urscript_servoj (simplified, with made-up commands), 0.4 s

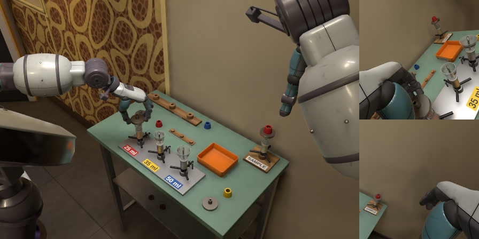R joints 114 36 -47 107 67 -115 55, 679 -143 544, 0 0 -100, 100 0 0, 119, tips 21 -13 152, 30 130 154, 6 130 155. L joints 117 89 -101 115 81 -46 9, 614 464 152, 0 0 -100, -94 35 0, 46, tips 22 -25 153, 34 -92 154, 8 -92 155. Torso joints 480. Base. Camera 120 -386 934, 50 59 -63, 75 -66 -2
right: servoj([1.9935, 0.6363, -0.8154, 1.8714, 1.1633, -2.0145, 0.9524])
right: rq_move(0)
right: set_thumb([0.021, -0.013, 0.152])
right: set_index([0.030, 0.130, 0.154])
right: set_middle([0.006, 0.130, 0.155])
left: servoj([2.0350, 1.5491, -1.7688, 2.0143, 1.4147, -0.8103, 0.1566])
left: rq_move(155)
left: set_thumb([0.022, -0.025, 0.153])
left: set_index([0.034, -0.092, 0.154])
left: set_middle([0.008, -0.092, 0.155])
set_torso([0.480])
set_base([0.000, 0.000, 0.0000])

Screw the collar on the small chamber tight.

right: servoj([1.9871, 0.6380, -0.8177, 1.8733, 1.1622, -2.0117, 0.9529])
left: servoj([2.0765, 1.4795, -1.8148, 1.8280, 1.9640, -0.9186, -0.7363])
left: rq_move(187)
left: set_thumb([0.023, -0.054, 0.146])
left: set_index([0.032, -0.076, 0.151])
left: set_middle([0.008, -0.076, 0.150])
set_torso([0.481])
set_base([0.000, 0.000, -0.0002])
